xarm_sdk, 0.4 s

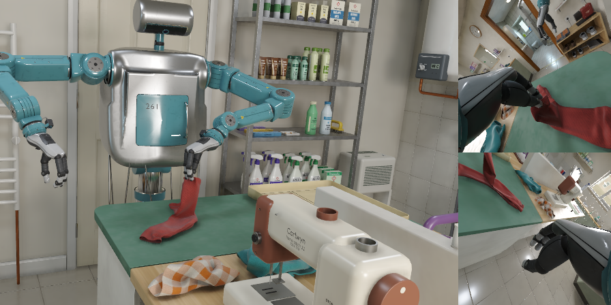R 407 -414 1002, 0 0 -100, 84 53 0, 35, tips 15 22 124, 21 72 126, 4 72 126. L 422 2 1000, 12 -23 -97, -46 85 -25, 0, tips 13 -41 126, 21 -53 126, 2 -52 126. Base. Camera 1829 -558 1417, -88 43 -21, 43 90 7
right.set_servo_cartesian([406.7, -413.7, 1001.8, -179.8, 0.1, 122.3])
right.set_gripper_position(314)
right.move_thumb(15.0, 21.5, 124.4)
right.move_index(21.4, 71.7, 125.5)
right.move_middle(3.9, 72.3, 125.5)
left.set_servo_cartesian([422.2, 2.1, 1000.3, -165.3, -0.3, -151.8])
left.set_gripper_position(0)
left.move_thumb(12.8, -41.1, 125.7)
left.move_index(20.6, -52.7, 126.1)
left.move_middle(1.8, -51.7, 126.5)
base.move(0.0, 0.0, 0.0)

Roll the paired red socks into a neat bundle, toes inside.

right.set_servo_cartesian([406.8, -413.9, 1001.8, -179.8, 0.1, 122.3])
right.set_gripper_position(313)
right.move_thumb(14.9, 21.1, 124.6)
right.move_index(21.3, 72.3, 125.5)
right.move_middle(3.8, 72.2, 125.0)
left.set_servo_cartesian([397.9, 4.0, 972.4, -169.4, 0.1, -143.9])
left.move_thumb(19.0, -80.6, 107.2)
left.move_index(19.2, -29.7, 114.6)
left.move_middle(4.6, -38.0, 119.3)
base.move(0.0, 0.2, 0.0)
